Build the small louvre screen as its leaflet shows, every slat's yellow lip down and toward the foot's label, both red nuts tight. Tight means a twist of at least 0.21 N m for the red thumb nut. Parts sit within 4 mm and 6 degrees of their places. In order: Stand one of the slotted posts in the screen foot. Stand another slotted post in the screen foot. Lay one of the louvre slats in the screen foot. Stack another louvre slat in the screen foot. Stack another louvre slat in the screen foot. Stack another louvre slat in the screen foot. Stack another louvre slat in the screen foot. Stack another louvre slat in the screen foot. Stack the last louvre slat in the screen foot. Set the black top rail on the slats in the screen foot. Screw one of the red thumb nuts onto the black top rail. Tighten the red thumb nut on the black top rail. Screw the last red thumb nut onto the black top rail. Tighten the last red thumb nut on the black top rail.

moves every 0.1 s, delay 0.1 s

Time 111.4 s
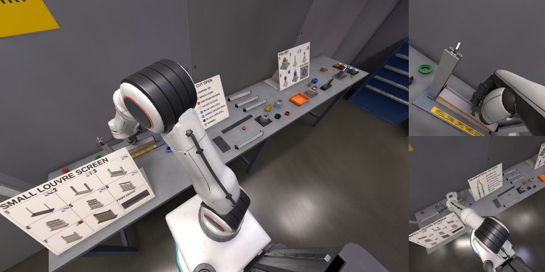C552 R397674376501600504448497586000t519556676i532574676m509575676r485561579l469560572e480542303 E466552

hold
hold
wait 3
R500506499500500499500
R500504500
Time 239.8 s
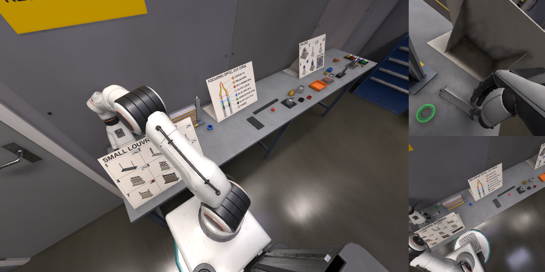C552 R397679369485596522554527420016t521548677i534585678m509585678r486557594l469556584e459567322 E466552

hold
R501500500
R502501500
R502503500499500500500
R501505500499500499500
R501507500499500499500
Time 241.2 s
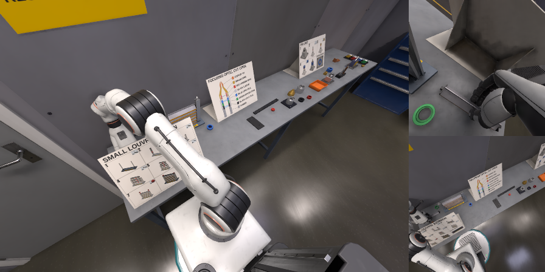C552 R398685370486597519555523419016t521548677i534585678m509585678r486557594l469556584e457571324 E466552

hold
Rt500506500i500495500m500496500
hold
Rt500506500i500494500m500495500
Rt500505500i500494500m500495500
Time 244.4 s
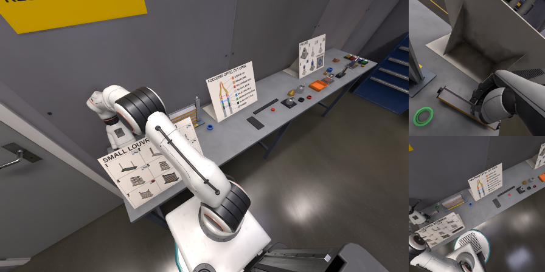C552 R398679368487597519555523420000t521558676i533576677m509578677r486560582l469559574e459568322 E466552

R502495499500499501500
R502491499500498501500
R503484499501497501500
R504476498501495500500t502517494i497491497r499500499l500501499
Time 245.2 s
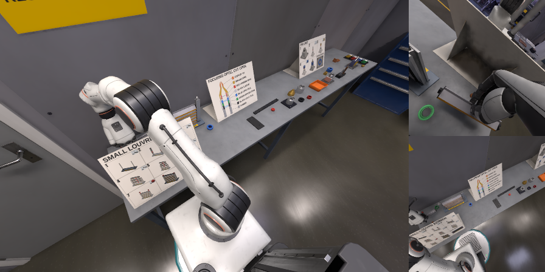C552 R400664367482597519562526426000t521558676i533575678m508577677r485561580l469560572e464559318 E466552

R510467501501488500500
R511472504500486499500
R512476506500484499500
R512478507500483498500
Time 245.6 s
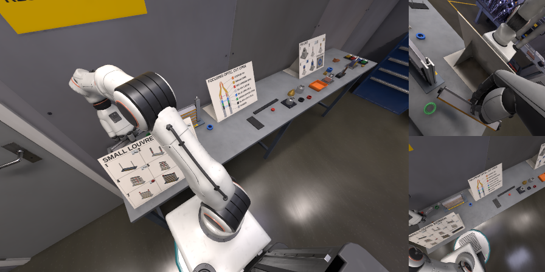C552 R404649368478596516575527440000t521558676i533575678m508577677r485561580l469560572e469553313 E466552

R513479507500482498500
R512479507500482498500
R512478507500482498500
R512478506500482499500
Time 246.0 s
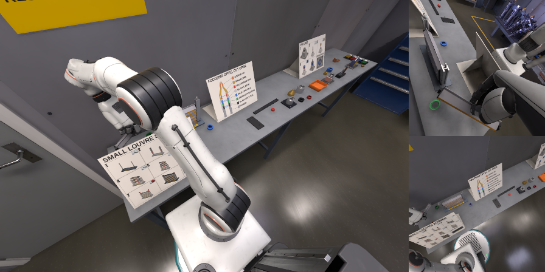C552 R409640371476597509589526463000t521558676i533575678m508577677r485561580l469560572e473549311 E466552

R512479507500482499500
R512479508500482498500
R512482509501482498500i498490496m500493497r500501499
R513485509501482498500
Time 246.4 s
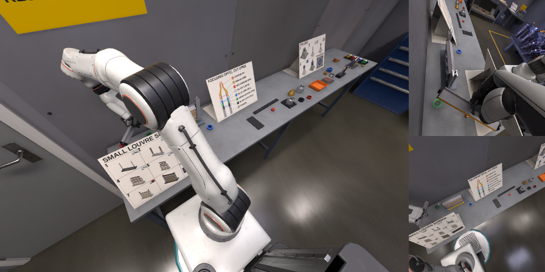C552 R415630374475597501597525492000t521558676i533575678m508577677r485561580l469560572e478545307 E466552

R514489509501482498500
R514491511502482498500
R514494511502482497500
R515493511502482497500
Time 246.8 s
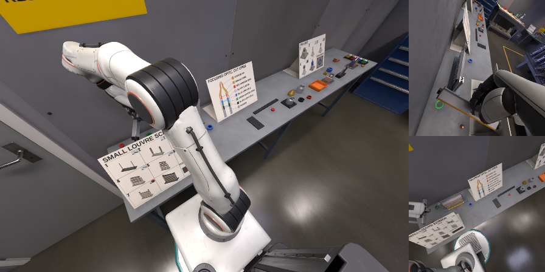C552 R420626378478597496596522517000t521558676i533575678m509578677r485561579l469560572e482542305 E466552

R514493511502483498500
R514492511502483498500
R514492512502482497500
R513492512502482497500
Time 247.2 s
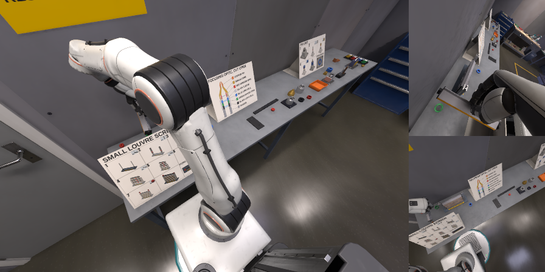C552 R427623384484598492587518546000t521558676i533575678m509578677r485561579l469560572e488539302 E466552

R512492512502482498500
R513494512502482498500
R514494511502482498500
R514494511502483498500
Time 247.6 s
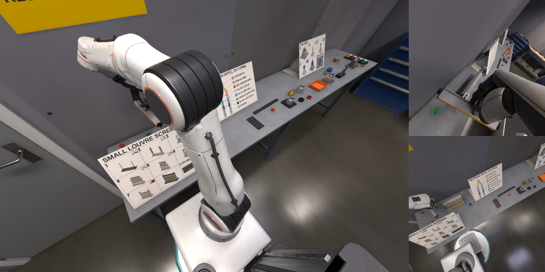C552 R432621390490599490571514570000t521558676i533575678m509578677r485561579l469560572e493537299 E466552

R514494510502482498500
R515496510502482499500
R516498512503482499500
R516499513504483499500
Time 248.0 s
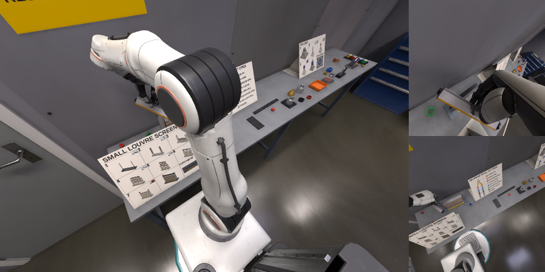C552 R437619395496599490552511585000t521558676i533575678m509578677r485561579l469560572e498535296 E466552

R516500512504483499500
R517500512503483500500
R517500512503482500500
R517500512504482499500
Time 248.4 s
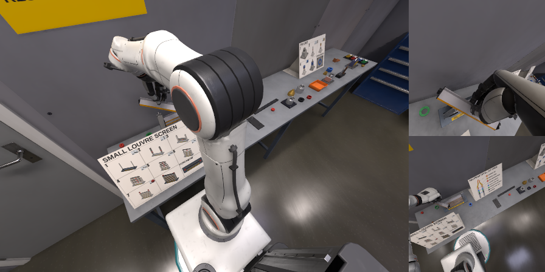C552 R445619402500600493523506597000t521558676i533575678m509578677r485561579l469560572e505533292 E466552

R516500511504482499500
R516501511503482500500
R517501513503482500500t502516494i498489495
R517502514504483500500
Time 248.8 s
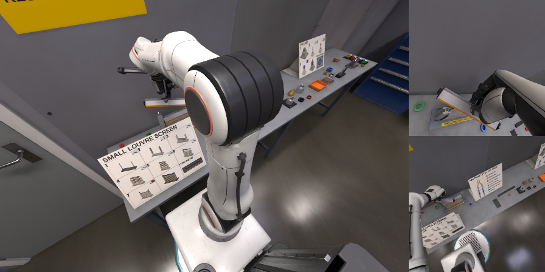C552 R452620408503600498495502600000t521558676i533575678m509578677r485561579l469560572e508532289 E466552

R516503515504483500500
R515504514503483500500
R513507514503482501500
R511508513504483501500
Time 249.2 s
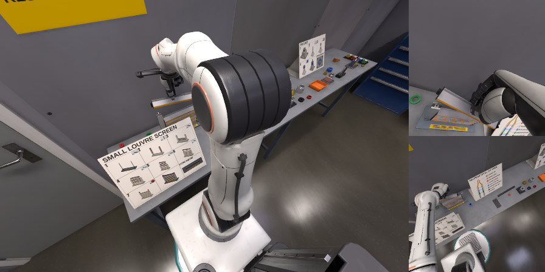C552 R458622415504600504467498595000t521558676i534574677m509578677r485561579l469560572e510532291 E466552

R510510510503487501500
R507512506502492501500
R504513503501496501500
R503513501
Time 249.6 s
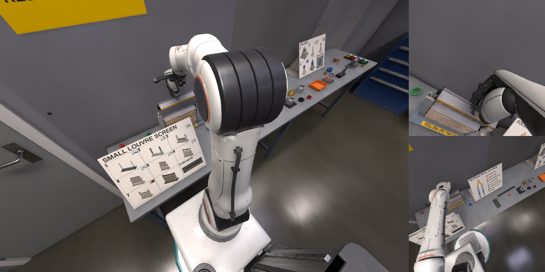C552 R461627419503600508451494587000t521558676i534574677m509578677r485561579l469560572e510533294 E466552

R502513499500500501500
R501510499
R500506500
R500503500
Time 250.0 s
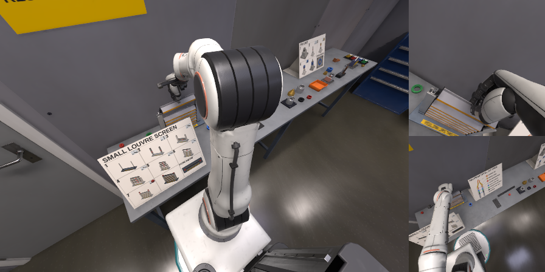C552 R461633419502600508451494587000t521558676i534574677m509578677r485561579l469560572e509533296 E466552

hold
R501499499
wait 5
R500499499
hold
R500500499
hold
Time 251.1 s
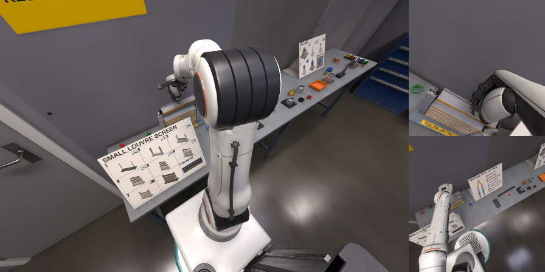C552 R461633420502600508451494587000t521558676i534574677m509578677r485561579l469560572e509533296 E466552

R500499499
hold
R500499499
R500500499501501500500
R500501499
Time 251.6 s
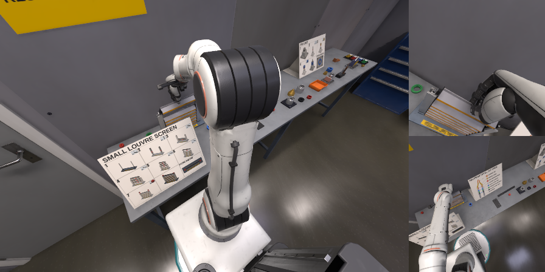C552 R461634419502600508451494587000t521558676i534574677m509578677r485561579l469560572e509533296 E466552

R500501499501502500500
R500501499
R499501499500501500500
Rt503517494
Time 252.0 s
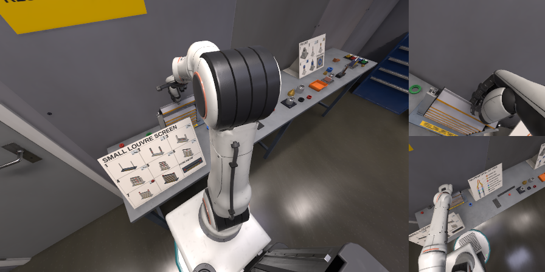C552 R461635419502600509453493588000t521558676i534574677m509578677r485561579l469560572e509533296 E466552

hold
hold
R501499499
R502500499
R502501499
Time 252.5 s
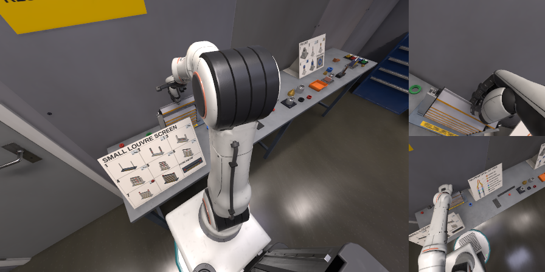C552 R461635419502600509453493588000t521558676i534574677m509578677r485561579l469560572e509533296 E466552

R502503499500501500500
R501504499
R500504499
R501505499
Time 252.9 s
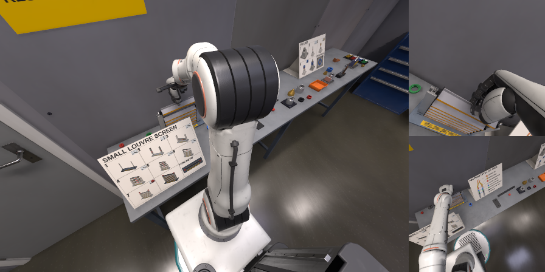C552 R461636419502600509454493589000t521558676i534574677m509578677r485561579l469560572e509533296 E466552

R501506499
R501505499
R500503499
hold
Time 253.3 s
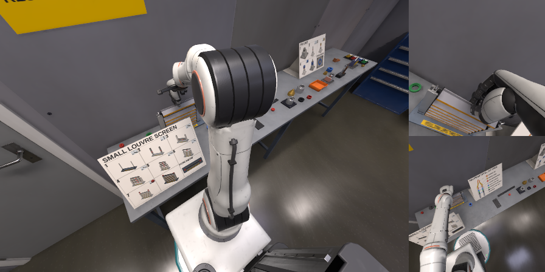C552 R461639419503600509454493589000t521558676i534574677m509578677r485561579l469560572e508534297 E466552

R501500500
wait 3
R500498499
hold
R500498499
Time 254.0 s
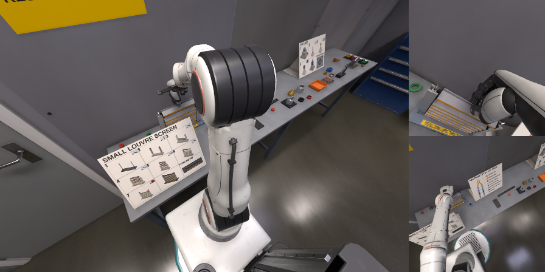C552 R461639419502600509454493589000t521558676i534574677m509578677r485561579l469560572e508534298 E466552

R500498499
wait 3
R500499499
R500499498
R499499498
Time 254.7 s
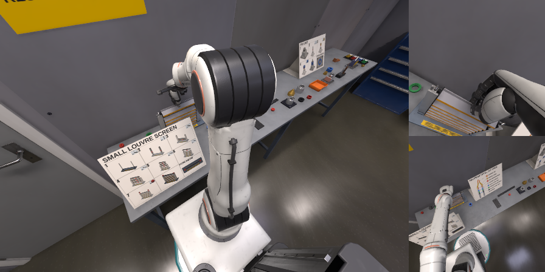C552 R461639419503600509454493589000t521558676i534574677m509578677r485561579l469560572e508534297 E466552

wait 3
Rt504516494i497489495
hold
hold
Rt502508497i498494498m500496498
Rt500501500i500500501m500500501
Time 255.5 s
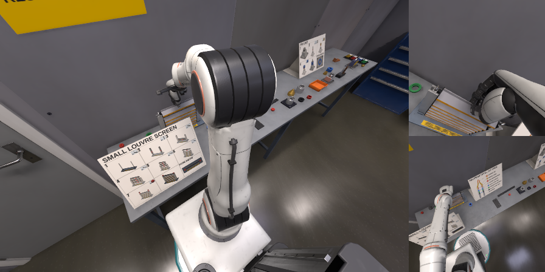C552 R460639419503600509454493589000t521558676i534574677m509578677r485561579l469560572e508534297 E466552

Rt500499500i500501500m500501500
Rt500499500i500502500m500502500
Rt501499499i500502499m500502499
Rt501498500i500503500m500503500
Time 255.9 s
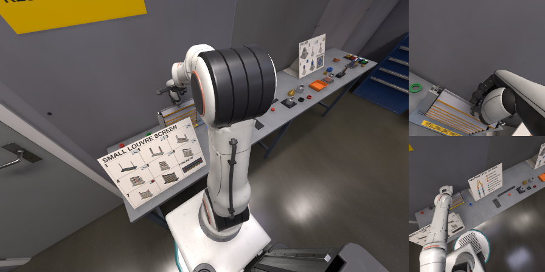C552 R460639419502600509454493589001t521556676i534576677m509580678r485561579l469560572e508534297 E466552

Rt500493500i500507500m500505500r500498505l501497503
Rt500494501l500498504
Rt500495501i500505501r500497509l501497508
Rr500499506l501499505
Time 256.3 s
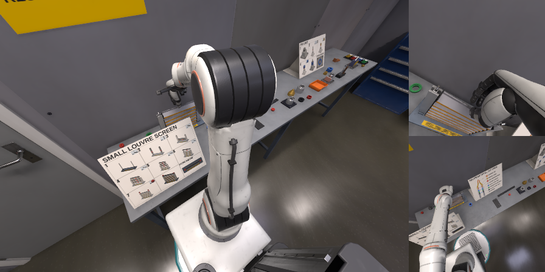C552 R460639419502600509454493589012t521550676i534582677m509584678r486559583l469557575e508534297 E466552

Rr500500505
Rr500500503l501500502
Rr500500503l500500502
Rr500500503l500500502
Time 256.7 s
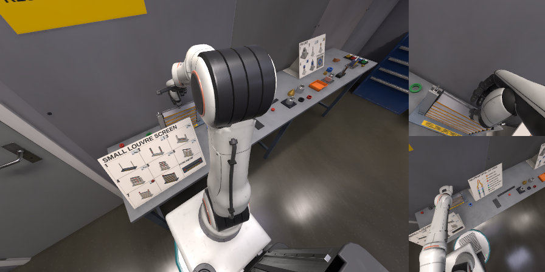C552 R460639419502600509454493589016t521548677i534585678m509585678r486558590l469556581e508534297 E466552

Rr500499502l500500502
Rl501500502
Rr500499501
Rl501499501
hold
R501501500500499501500
R501502500500498502500
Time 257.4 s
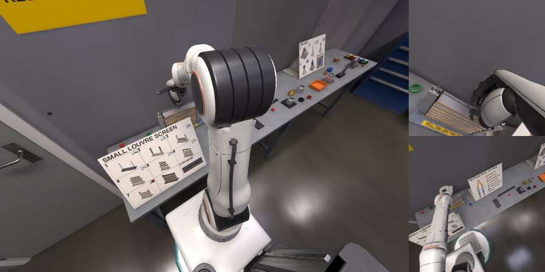C552 R460639419502600509454493588016t521548677i534585678m509585678r486557594l470555584e508534298 E466552

R502502499500498502500
R502502499499498503500
R502503500499497504500
R503504501499497504500
